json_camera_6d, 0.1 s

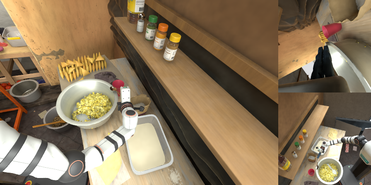R -96 24 734, -27 -44 85, -2 89 45, 3. Camera 775, 12 -64 -76
{"arm": {"position": [-0.096, 0.024, 0.734], "rotation": [0.962, -0.104, 0.251, -0.022, 0.891, 0.454], "gripper": 0.003}}

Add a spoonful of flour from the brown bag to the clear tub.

{"arm": {"position": [-0.095, 0.013, 0.721], "rotation": [0.962, -0.109, 0.250, -0.014, 0.896, 0.445], "gripper": 0.000}}
